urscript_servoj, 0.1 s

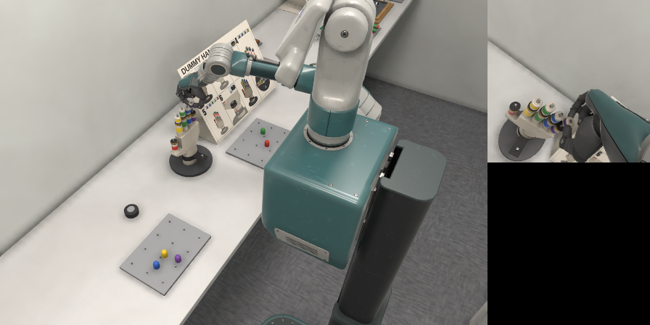R joints 33 58 -31 98 48 -66 27, 586 -327 977, 1 1 -100, 100 -3 1, 5, tips 18 32 106, 18 60 108, 6 45 63, -10 42 56, -22 42 51. Torso joints 776. Base. Camera -84 516 1809, 35 -61 -71, -87 -50 0
servoj([0.5824, 1.0044, -0.5371, 1.7142, 0.8412, -1.1495, 0.4760])
rq_move(242)
set_thumb([0.018, 0.032, 0.106])
set_index([0.018, 0.060, 0.108])
set_middle([0.006, 0.045, 0.063])
set_ring([-0.010, 0.042, 0.056])
set_little([-0.022, 0.042, 0.051])
set_torso([0.776])
set_base([0.000, 0.000, 0.0000])

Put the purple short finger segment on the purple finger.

servoj([0.5763, 1.0021, -0.5386, 1.7098, 0.8369, -1.1412, 0.4753])
rq_move(255)
set_thumb([0.018, 0.035, 0.104])
set_index([0.019, 0.055, 0.106])
set_little([-0.021, 0.042, 0.051])
set_base([0.000, 0.000, -0.0004])
